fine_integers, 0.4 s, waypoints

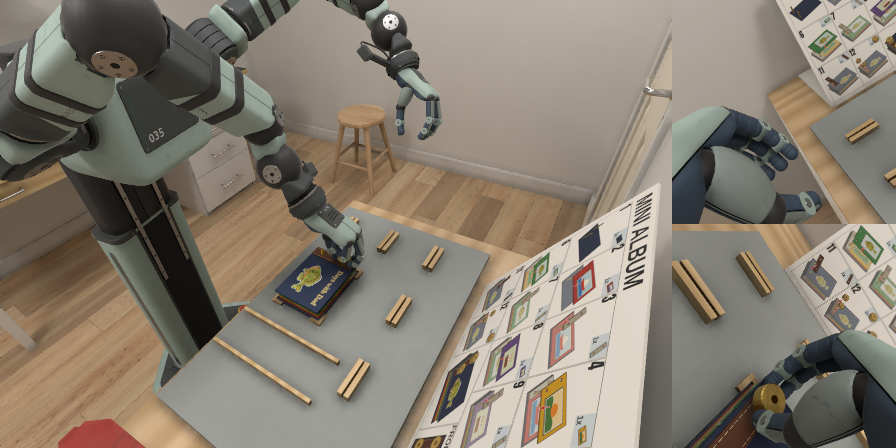R 484 -28 55, -1 0 -100, 100 -2 -1, 18, tips 12 23 104, 20 54 105, 5 54 105, -8 36 47. L 533 211 193, -7 -42 -91, -99 16 0, 30, tips 13 -18 104, 18 -61 105, 3 -61 105, -11 -61 102. Base. Camera 709 -464 534, -37 68 -63, 91 42 -8
48435,-2837,5522,-22427,-21905,114,1774,1215,2328,10416,1997,5363,10524,526,5363,10487,-820,3587,4710,53344,21064,19285,17982,-21229,4048,3007,1264,-1798,10430,1776,-6050,10510,334,-6080,10514,-1072,-6109,10245,0,0,0

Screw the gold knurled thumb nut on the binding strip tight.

48543,-2928,5500,-28425,-13294,38,290,1490,3649,10107,1844,4619,10307,508,4796,10277,-819,3657,4632,53346,21032,19294,17984,-21235,4043,3026,1275,-1777,10432,1772,-6034,10508,332,-6053,10511,-1098,-6103,10241,-1,11,3
